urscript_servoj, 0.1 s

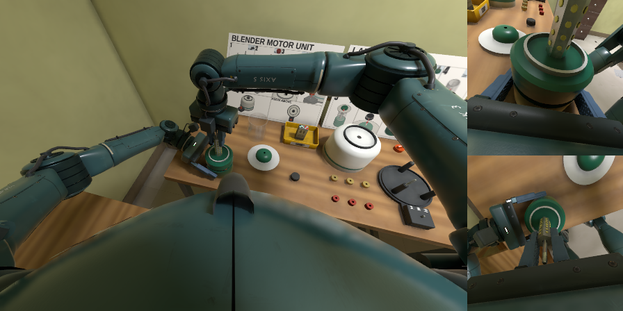R joints 87 6 -94 85 -93 85 -77, 433 48 155, 0 0 -100, -40 -91 0, 20. L joints 51 27 -78 57 135 -75 71, 434 47 27, -38 -84 -38, -91 41 0, 91. Torso joints 414. Base. Head 0 55. Camera 101 0 551, 57 0 -82, 0 -100 0
servoj([1.5100, 0.1074, -1.6430, 1.4890, -1.6207, 1.4872, -1.3393]) # right
rq_move(209) # right
servoj([0.8889, 0.4712, -1.3534, 1.0025, 2.3628, -1.3043, 1.2363]) # left
rq_move(43) # left
set_torso([0.414])
set_base([0.000, 0.000, 0.0000])
set_head([-0.0007, 0.9594])

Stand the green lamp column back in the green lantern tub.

servoj([1.5039, 0.1070, -1.6484, 1.4891, -1.6287, 1.4807, -1.3374]) # right
rq_move(222) # right
servoj([0.8883, 0.4715, -1.3530, 1.0032, 2.3625, -1.3036, 1.2341]) # left
rq_move(66) # left
